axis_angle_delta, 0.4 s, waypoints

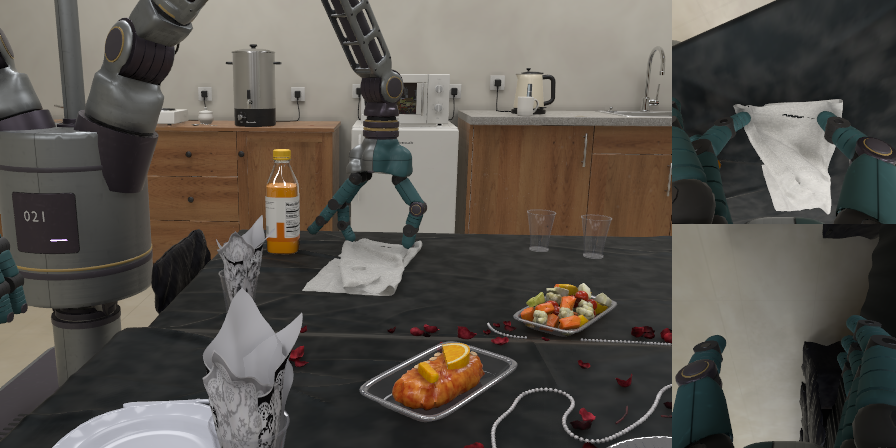R 742 125 49, 0 0 -100, 0 100 0, 202, tips 0 -119 232, 37 116 235, 0 116 235, -37 116 235. L 41 761 -10, 0 -1 -100, 31 95 -1, 118, tips 0 74 232, 37 -164 207, 0 -72 234, -37 -155 215. Camera 1581 775 364, -97 -7 -22, -8 100 0

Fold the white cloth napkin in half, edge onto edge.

right position: 0.0 0.0 0.0; rotation: 0.59 -0.72 0.35 0.1
left position: 0.2 0.4 -0.2; rotation: 0.94 -0.34 0.05 0.4; gripper: 14.2; thumb: 0.0 1.1 0.0; index: 0.0 0.0 0.0; middle: 0.0 -1.4 0.0; ring: 0.0 -0.6 -0.6
